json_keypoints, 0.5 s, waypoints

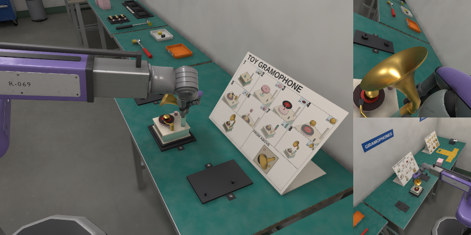R 671 -41 121, -2 6 -100, 61 79 3, 10, tips 15 35 122, 24 61 123, 6 58 122, -8 29 64, -17 30 57. Base. Camera 334 -717 692, 33 71 -62, 91 -42 -1
{"arm": {"points": [673.9, -48.5, 240.8, 662.3, -53.1, 120.6, 680.4, -29.6, 121.6], "thumb": [15.2, 35.1, 121.8], "index": [23.6, 61.1, 122.6], "middle": [6.4, 58.4, 122.4], "ring": [-7.5, 28.7, 63.8], "little": [-17.2, 30.5, 56.5]}, "base": [0.0, 0.0, 0.000]}

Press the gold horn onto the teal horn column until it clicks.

{"arm": {"points": [673.3, -49.2, 244.7, 664.5, -50.0, 124.6, 676.7, -34.2, 125.3], "thumb": [16.1, 43.1, 119.3], "index": [22.9, 56.8, 121.7], "middle": [6.2, 55.0, 121.1], "ring": [-7.7, 28.8, 62.4], "little": [-16.6, 30.5, 57.2]}, "base": [-0.1, 0.0, 0.000]}
